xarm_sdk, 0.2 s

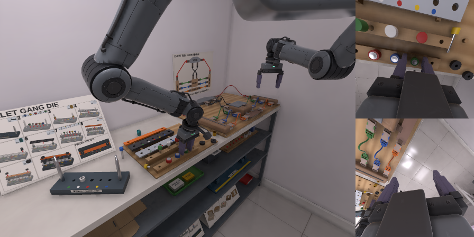R 590 -188 256, 0 0 -100, 0 -100 0, 94. L 266 264 37, 14 15 -98, 72 -69 0, 40. Base. Camera -407 239 490, 91 8 -40, 8 -100 -2
right.set_servo_cartesian([590.4, -187.9, 255.8, -180.0, 0.0, 0.0])
right.set_gripper_position(850)
left.set_servo_cartesian([266.4, 264.3, 36.6, -180.0, -12.0, 46.2])
left.set_gripper_position(364)
base.move(0.0, 0.0, 0.0)

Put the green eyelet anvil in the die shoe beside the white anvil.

right.set_servo_cartesian([590.2, -188.2, 255.8, -180.0, 0.0, 0.0])
left.set_servo_cartesian([265.6, 263.6, 35.6, -180.0, -11.9, 46.2])
left.set_gripper_position(2)
base.move(-0.1, 0.1, 0.0)
